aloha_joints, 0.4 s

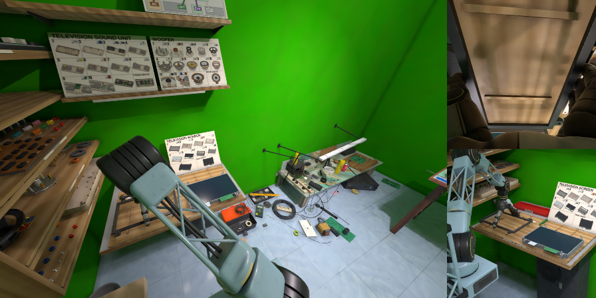R joints -41 48 -19 87 19 47 15, 734 357 54, 2 0 -100, 100 0 2, 152, tips 0 -115 160, 30 113 163, 0 113 163, -30 113 163. Torso joints 505. Base. Camera 22 168 838, 77 -34 -54, -40 -91 0
[-0.708, 0.842, -0.334, 1.513, 0.328, 0.823, 0.258, 1.00, 0.000, -0.115, 0.160, 0.030, 0.113, 0.163, 0.000, 0.113, 0.163, -0.030, 0.113, 0.163, 0.505, 0.000, 0.000, 0.000]

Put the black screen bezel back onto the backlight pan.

[-0.644, 0.756, -0.354, 1.615, 0.324, 0.812, 0.157, 1.00, 0.000, -0.090, 0.173, 0.030, 0.100, 0.170, 0.000, 0.101, 0.170, -0.030, 0.101, 0.170, 0.506, 0.000, 0.000, 0.000]
